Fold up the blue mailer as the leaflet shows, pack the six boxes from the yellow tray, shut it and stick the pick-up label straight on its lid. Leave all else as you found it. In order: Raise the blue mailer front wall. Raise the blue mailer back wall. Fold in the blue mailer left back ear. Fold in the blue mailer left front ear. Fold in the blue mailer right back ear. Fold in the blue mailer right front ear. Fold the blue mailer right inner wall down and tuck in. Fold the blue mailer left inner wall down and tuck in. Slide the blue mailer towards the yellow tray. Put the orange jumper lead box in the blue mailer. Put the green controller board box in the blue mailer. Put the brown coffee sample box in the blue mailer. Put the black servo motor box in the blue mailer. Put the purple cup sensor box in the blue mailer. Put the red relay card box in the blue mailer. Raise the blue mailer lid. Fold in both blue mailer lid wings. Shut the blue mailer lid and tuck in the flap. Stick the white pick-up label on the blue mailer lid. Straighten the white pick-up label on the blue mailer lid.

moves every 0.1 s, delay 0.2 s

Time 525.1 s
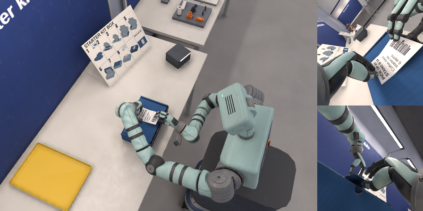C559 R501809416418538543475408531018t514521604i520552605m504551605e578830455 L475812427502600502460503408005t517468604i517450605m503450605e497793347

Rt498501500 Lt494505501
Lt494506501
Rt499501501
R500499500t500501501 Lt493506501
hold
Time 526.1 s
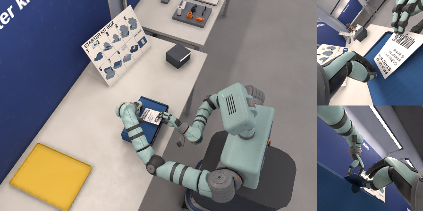C559 R504808415418538543475408531015t512524604i518552605m504552605e579832454 L475812427502600502460503408007t514470604i517450605m504450605e497793347

Lt492508500
Lt493507501
R500499499503500499500t500501500i500495500m500496500 L499501499t497505501i500501500
R499499499507499498500e495493508 L500499499t501498500i500503499m500501500
R499500499509499497500i500495500m500496500 L500495499t502493498i500505498m500502499
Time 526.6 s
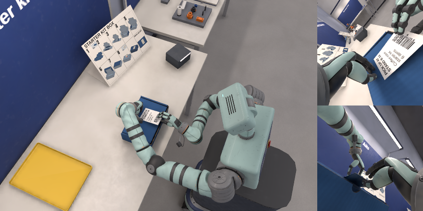C559 R504808415418537544474408531015t513525605i518552605m504552605e579832454 L475812427501600502460503408008t511472604i517451605m504451605e497793347

R500499498508500497500i500494500m500495500 L500491499t503493498
R501498498506500499500i500494500 L501488498t501501501i500497501m500499500
Rm500495500 L502487498
R501499499t500503500m499500500 L502489500
Rt500507498i499496498m500500499 L501491500
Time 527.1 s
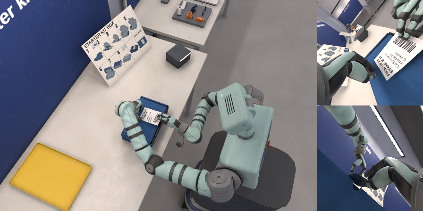C559 R503809415419534548471406518006t513525605i518544606m504545605e577829457 L475808427501600502460503408003t513468603i517453605m504452605e496792347

Rt500509498i499496498m500500499 L501494500
Rt500509498m500498499
Ri500496499
hold
Ri500494498m500498500 L501498499
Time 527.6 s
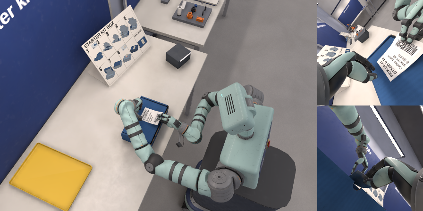C559 R503809414419534548471406518000t513531604i517541605m504544604e577829457 L475805427501600502460503408008t512471604i517450605m504451605e496790348

Ri499493497m500497499
Rt501506498
Rt501507498
R502498499
hold
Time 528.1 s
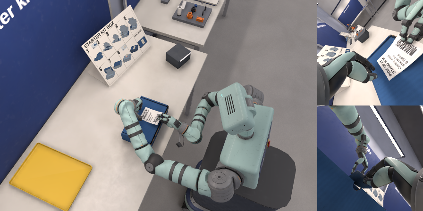C559 R503809414419535548471406518000t513531604i517539604m503542604e577829457 L475805427501600502460503408008t512471604i517450605m504451605e496790348

R501499500
hold
hold
R500497500497498501500
R499496501495497502500
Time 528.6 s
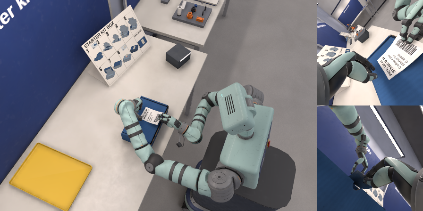C559 R503809414419535548471406518000t513531604i517540605m503542604e577829457 L475805427501600502460503408008t512471604i517450605m504451605e496790348

R497497502494497502500
R496498502494497502500
R495498503496497502500e498495506
R494499503497498502500
R493500503
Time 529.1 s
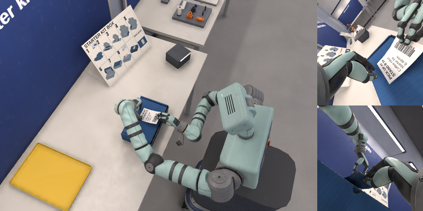C559 R501808415416536540472407525000t513531604i517540605m503542604e578829458 L475805427501600502460503408008t512471604i517450605m504451605e496790348

R493500503
R495500502
R497500501
R498500501
R499500501
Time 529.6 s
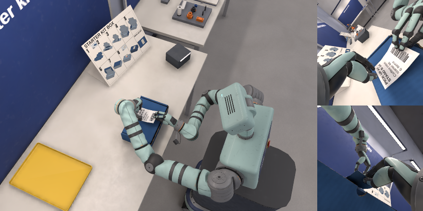C559 R497809417415536538473407527000t513531604i517540605m503542604e577827459 L475805427501600502460503408008t512471604i517450605m504451605e496790348

hold
hold
L503501498
L505504497500501500500
L505506497
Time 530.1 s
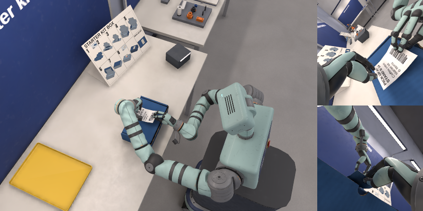C559 R497809417415536538473407527000t513531604i517540605m503542604e577827460 L475805427501600502460503408008t512471604i517450605m504451605e496790348

L505507498e504509501
L504508499
L503507499
L502506499
L501504499
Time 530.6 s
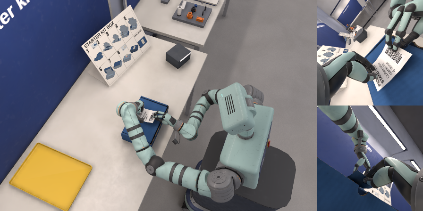C559 R497809417415536538473407527000t513531604i517540605m503542604e577827460 L477810426502600502459503409008t512471604i517450605m504451605e497794347

L501502499
L501503499
L500503500
L500503500t501501500
R500499500
